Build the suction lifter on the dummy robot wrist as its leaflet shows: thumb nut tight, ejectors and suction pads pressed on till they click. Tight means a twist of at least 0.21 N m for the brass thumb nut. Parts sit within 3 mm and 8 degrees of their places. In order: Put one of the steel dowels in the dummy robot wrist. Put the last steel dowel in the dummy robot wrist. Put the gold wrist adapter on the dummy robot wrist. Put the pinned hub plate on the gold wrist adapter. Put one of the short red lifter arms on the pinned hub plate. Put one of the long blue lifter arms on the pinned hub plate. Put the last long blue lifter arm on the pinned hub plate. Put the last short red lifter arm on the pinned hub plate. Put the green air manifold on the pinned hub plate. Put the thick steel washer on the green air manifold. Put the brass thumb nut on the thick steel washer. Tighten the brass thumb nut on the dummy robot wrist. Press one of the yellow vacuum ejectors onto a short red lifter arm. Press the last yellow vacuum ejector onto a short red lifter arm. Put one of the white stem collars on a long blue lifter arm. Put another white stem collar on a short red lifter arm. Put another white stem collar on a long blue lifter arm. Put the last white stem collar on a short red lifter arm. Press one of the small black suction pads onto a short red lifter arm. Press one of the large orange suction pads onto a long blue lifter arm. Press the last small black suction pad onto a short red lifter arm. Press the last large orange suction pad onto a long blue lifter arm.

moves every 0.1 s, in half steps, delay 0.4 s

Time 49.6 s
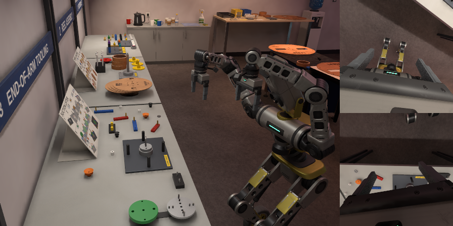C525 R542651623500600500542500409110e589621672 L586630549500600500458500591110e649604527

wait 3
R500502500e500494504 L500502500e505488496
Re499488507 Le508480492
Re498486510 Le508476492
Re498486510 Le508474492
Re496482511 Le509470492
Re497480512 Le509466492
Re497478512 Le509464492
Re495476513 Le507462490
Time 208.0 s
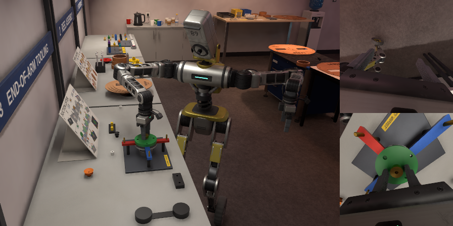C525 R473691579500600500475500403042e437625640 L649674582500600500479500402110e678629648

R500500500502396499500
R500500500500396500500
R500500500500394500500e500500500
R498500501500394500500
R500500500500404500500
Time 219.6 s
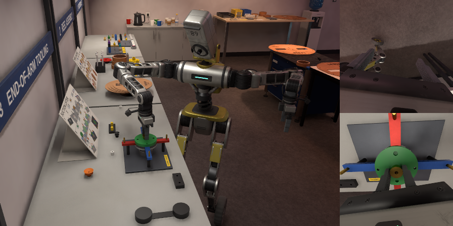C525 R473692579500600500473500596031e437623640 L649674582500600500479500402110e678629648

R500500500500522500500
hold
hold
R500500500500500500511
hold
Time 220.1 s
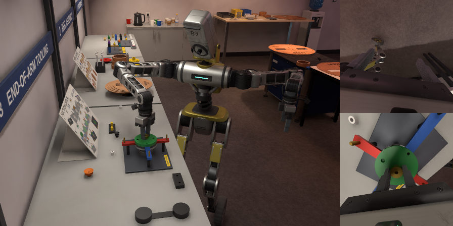C525 R473692579499600500555500584031e437622640 L649674582500600500479500402110e678629648

hold
hold
R500500500500492500500
R500500500500456500500
R500500500500416500500
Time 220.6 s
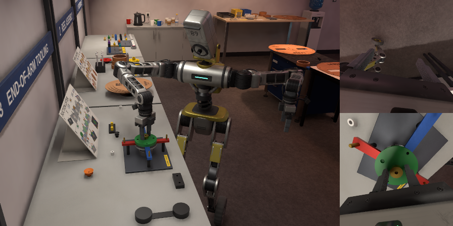C525 R473692579499600500555500583042e437622640 L649674582500600500479500402110e678629648

R500500500500398500500
R500500500500394500500e500500500
R500500500500394500500
R502500499500394500500
R500500500500394500500
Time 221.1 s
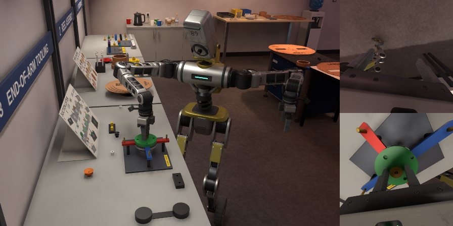C525 R473692579499600500516500599042e437623640 L649674582500600500479500402110e678629648

R500500500500394500500
R500500500500394500500e500500500
R500500500500394500500
R500500500500394500500
R500500500500394500500
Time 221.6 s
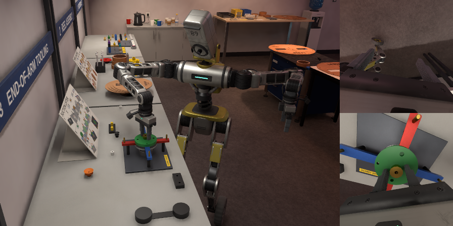C525 R473692579500600500425500567042e437624640 L649674582500600500479500402110e678629648

R500500500500394500500
R500500500500394500500e499498503
R500500500500394500500
R500500500500394500500
R500500500500394500500
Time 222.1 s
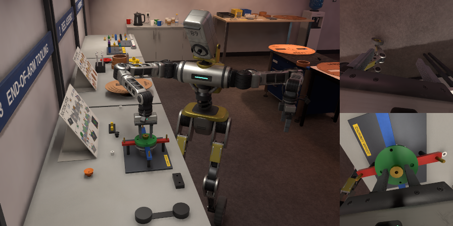C525 R473692579500600500404500473042e437625640 L649674582500600500479500402110e678629648

R498500501500394500500
R500500500500394500500e500498500
R500500500500402500500
R500500500500440500500
R500500500500478500500
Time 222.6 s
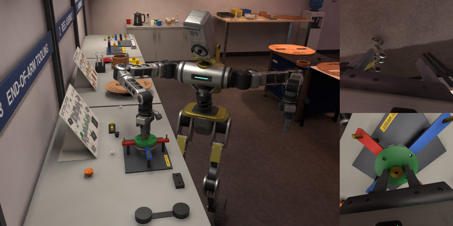C525 R473692579500600500471500404042e437626640 L649674582500600500479500402110e678629648

R500500500
hold
R500500500500502500460
R500500500500502500460
R500500500502500499469
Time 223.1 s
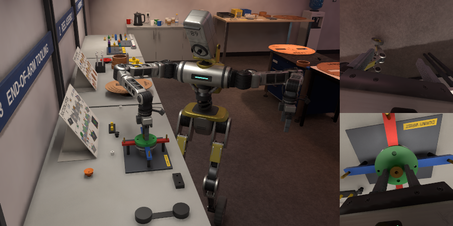C525 R473692579500600500528500404042e436626640 L649674582500600500479500402110e678629648

hold
R500500500500506500500
R500500500501540502500
R500500500501578502500
R500500500500594500500
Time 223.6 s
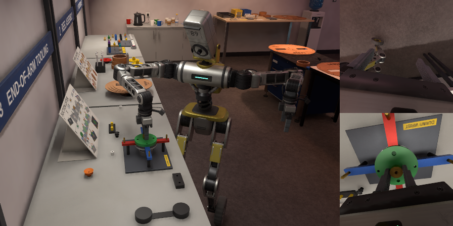C525 R473692579501600500527500404031e437626640 L649674582500600500479500402110e678629648

R500500500500598500500e499494503
R500500500500598500500
R500500500500598500500
R500500500500596500500
R500500500500596500500
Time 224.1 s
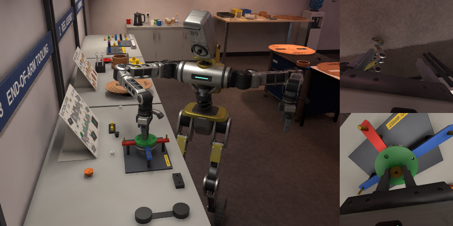C525 R473692579500600500471500404031e437626640 L649674582500600500479500402110e678629648

R501500502500598500500e499492503
R501500502500598500500
R501500502500598500500
R501500502500596500500
R501500502500586500500
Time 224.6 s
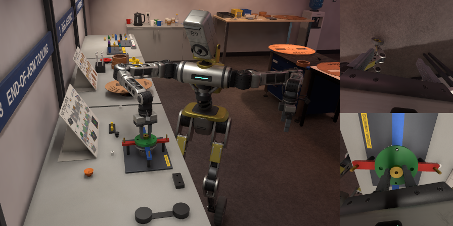C525 R473692579500600500406500465031e437626640 L649674582500600500479500402110e678629648

R501500502500578500500e502492499
R501500502500576500500
R501500502502574499500
R500500500500574500500
R497502499500574500500
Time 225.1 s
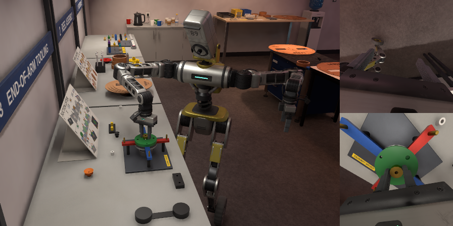C525 R473692579500600500412500548031e437625640 L649674582500600500479500402110e678629648

R497502499500574500500
R498502501500570500500
R498502501500546500500
hold
hold
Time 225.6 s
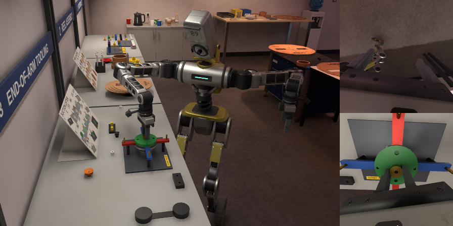C525 R473692579500600500463500593030e437624640 L649674582500600500479500402110e678629648

hold
R498502501500502500514
Re502490499
R500500500500502500500
hold
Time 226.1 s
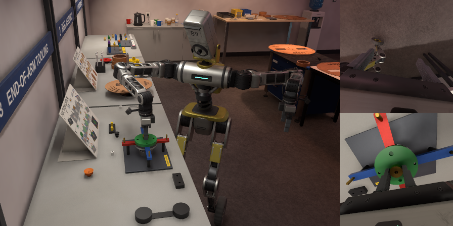C525 R473692579500600500487500599030e437624640 L649674582500600500479500402110e678629648

R502490499
R500472500
R484464518
R457474545
R436492567
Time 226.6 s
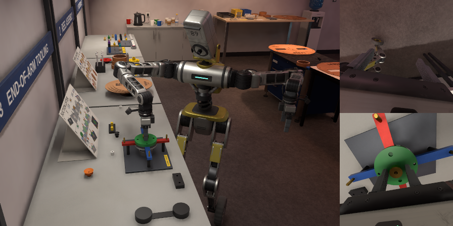C525 R473692579500600500489500599044e437622640 L649674582500600500479500402110e678629648

R427508578
R425518579500502500500
R425522579
R427524578
R427526578
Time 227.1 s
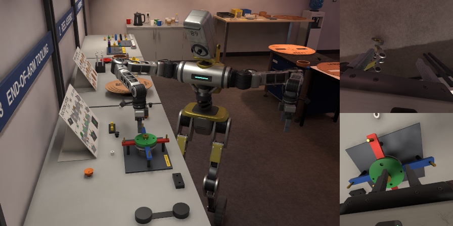C525 R463687590500600500489500599044e432621651 L649674582500600500479500402110e678629648

R425526579
R426524580
R427524578
R426524576503502501500
R433524571
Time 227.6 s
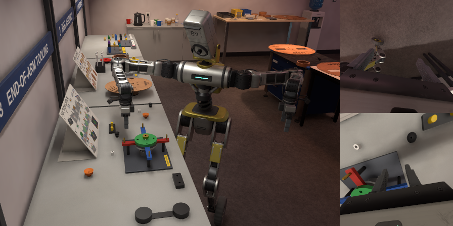C525 R443693612500600499490501599044e426628679 L649674582500600500479500402110e678629648

R445524559
R460522544500500500500
R474518526
R487514515
hold
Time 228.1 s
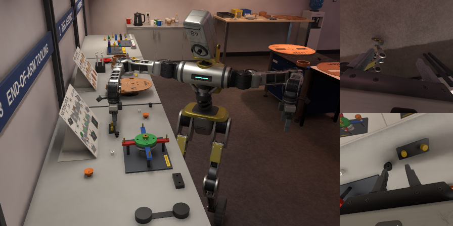C525 R424700632500600500490500600044e430633702 L649674582500600500479500402110e678629648

hold
hold
R499500498
R499502498500500500488
R499516498
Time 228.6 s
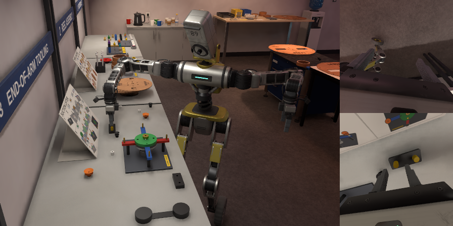C525 R419703638500600500490500600044e432634707 L649674582500600500479500402110e678629648

R497530499
R497538499
R500538500
R501528502
R500518500
hold
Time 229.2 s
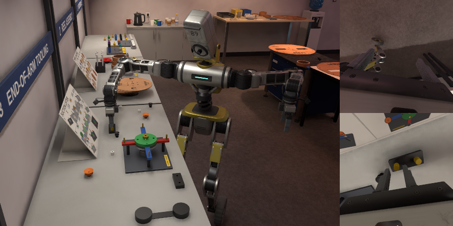C525 R419708637500600500490500600032e431634706 L649674582500600500479500402110e678629648

R500504500
hold
hold
R500498500500500500468
hold
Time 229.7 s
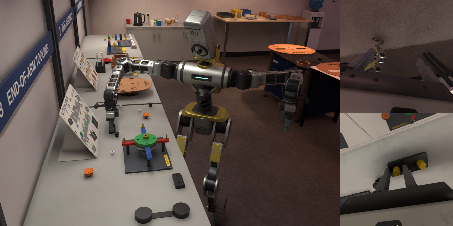C525 R419713637500600500490500600032e431634704 L649674582500600500479500402110e678629648

hold
hold
R500498500
R500484500
R505466496
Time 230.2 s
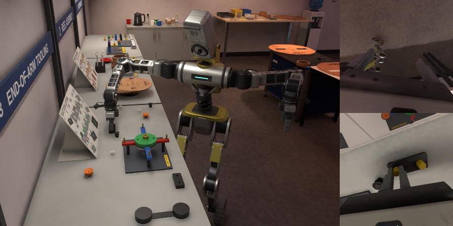C525 R419713637500600500490500600014e431634704 L649674582500600500479500402110e678629648

R521452473
R538446448
R552454429
R557464420e480482426
R560470417
R562472416
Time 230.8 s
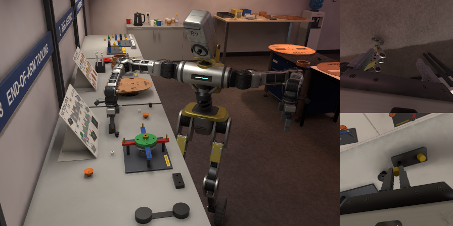C525 R422705633500600500490500600014e431634704 L649674582500600500479500402110e678629648

R562476418e497474409
R562474418e503468407
R562472416e510474404
R562474418e517478405
R561476419e523478409
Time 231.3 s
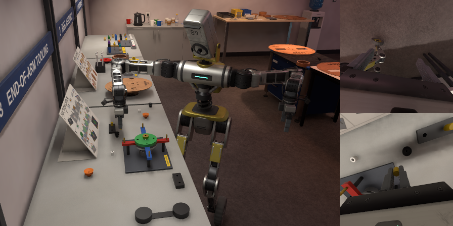C525 R438696611500600501490499600014e426630684 L649674582500600500479500402110e678628648

R559478420
R552482429
R541488445
R530496463
R518504477
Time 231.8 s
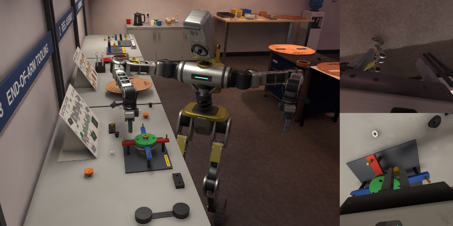C525 R454689589500600501490499600014e429623658 L649674582500600500479500402110e678629648

R508508488
R501508497
hold
R498500501500498500500
hold
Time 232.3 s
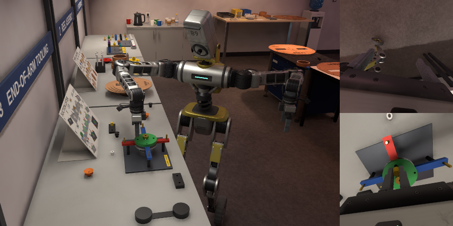C525 R463687577500600500490500600014e436621643 L649674582500600500479500402110e678629648

hold
R500500500
R500502500
R500504500
R500508500
R500510500
R500510500
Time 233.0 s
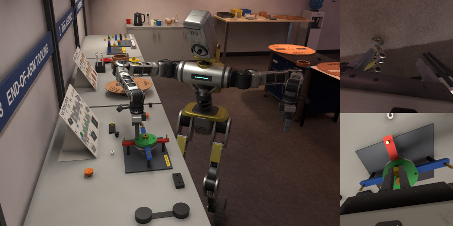C525 R463688577500600500489500599014e436622643 L649674582500600500479500402110e678629648

R500510500
R500510500
R500510500
R500510500
R500510500
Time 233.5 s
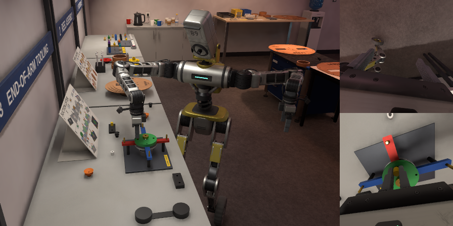C525 R463690577500600500489500599014e436623642 L649674582500600500479500402110e678629648

R500510500
R500514500
R500518500500500500500
R500522500
R500528500
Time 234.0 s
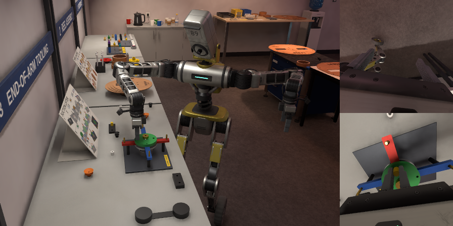C525 R463692577500600500489500599014e436624642 L649674582500600500479500402110e678629648

R500532500
R499502498
hold
hold
hold
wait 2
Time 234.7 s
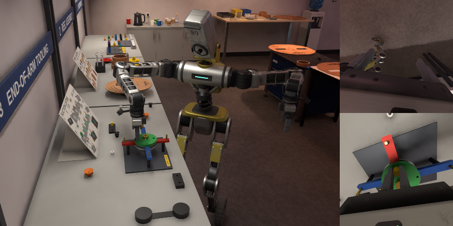C525 R463693577500600500489500599014e436624642 L649674583500600500479500402110e678629648

R500500500
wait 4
R500500500500500500518
hold
hold
hold
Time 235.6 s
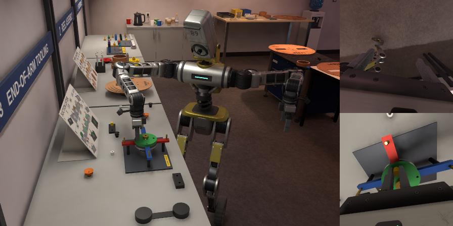C525 R463693577500600500490500599014e436624642 L649674582500600500479500402110e678629648

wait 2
R500492500
R500476500
R491466515
R473466542
R456478569
R447498584
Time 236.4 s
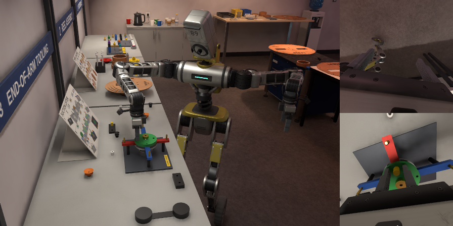C525 R463691577500600500490500599032e436624642 L649674582500600500479500402110e678629648

R443514590
R443520588
R443522588
R443522590
R443522590
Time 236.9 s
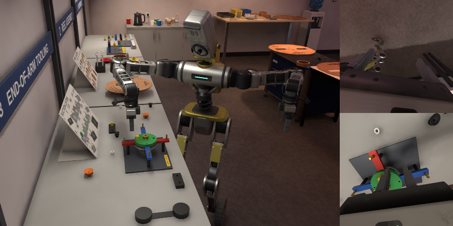C525 R453686593500600499490501599032e429622658 L649674582500600500479500402110e678629648

R443522590
R443522590500502500500
R443522588
R444522588
R444522588e535524579
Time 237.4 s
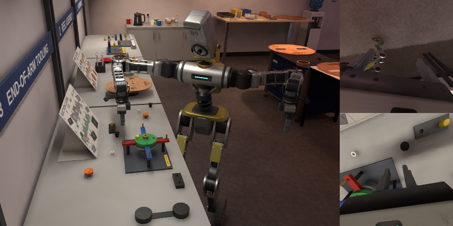C525 R437692618500600499489501599032e426629686 L649674582500600500479500402110e678629648

R448524582e534524568
R455524568e529516551
R468520551e522510534
R480518533
R489514516
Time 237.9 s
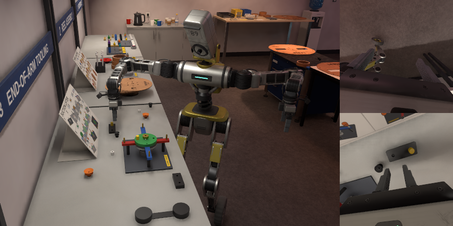C525 R422698642500600499490501600032e434635711 L649674582500600500479500402110e678629648

R496506506
hold
hold
hold
R499516498
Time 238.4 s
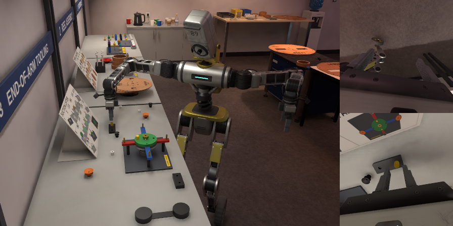C525 R416703652500600499490501600032e439638720 L649674582500600500479500402110e678629648

R499532498
R500540500
R500538500
R500530500
R500518500
R500508500
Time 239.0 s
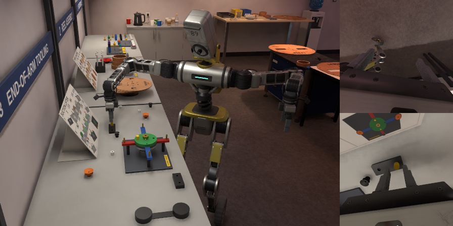C525 R416706652500600500490500600032e439638719 L649674582500600500479500402110e678629648

hold
R500500500502500499500
hold
hold
R500500500500500500467
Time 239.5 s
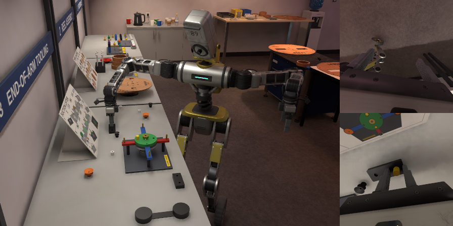C525 R416713652500600500490500600032e438637718 L649674582500600500479500402110e678629648

hold
hold
hold
R500498500
R500482500
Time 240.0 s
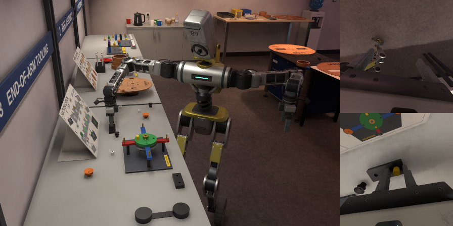C525 R416713652500600500490500600028e437637718 L649674582500600500479500402110e678629648

R505464496
R524452476
R545446452e488504477
R561454434
R569464428500500500500
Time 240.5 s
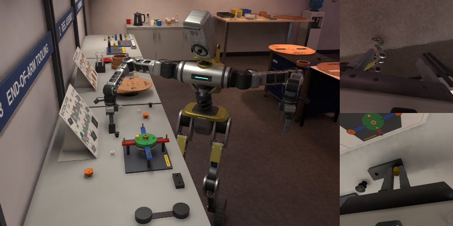C525 R416711652500600500490500600014e438637718 L649674582500600500479500402110e678629648

R573474427
R574474424
R574476424
R574476424
R573476422
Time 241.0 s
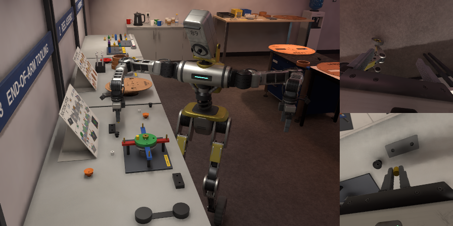C525 R432698635500600500490500600014e431634706 L649674582500600500479500402110e678629648

R571476423
R572476425
R574476424e510470398
R574476424500498500500e519466398
R572476425e527474401
